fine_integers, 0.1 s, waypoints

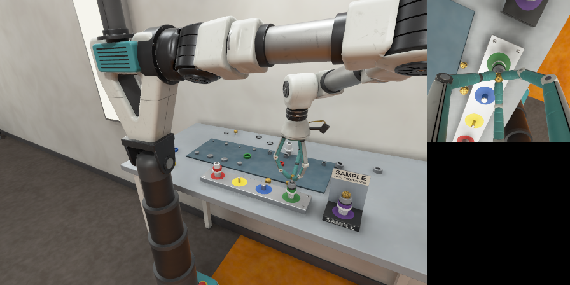R 230 -379 106, 0 0 -100, -98 21 0, 8, tips 0 -11 197, 10 6 197, -8 5 197. Base. Camera -466 -507 561, 78 47 -42, 48 -87 -8
22956,-37868,10592,19770,-24389,1,849,0,-1137,19731,956,575,19739,-817,469,19735,0,0,0

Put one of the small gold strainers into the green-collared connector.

22920,-37815,10181,19806,-24406,22,1740,0,651,19010,-1654,-1110,18339,1665,-946,18533,0,0,0
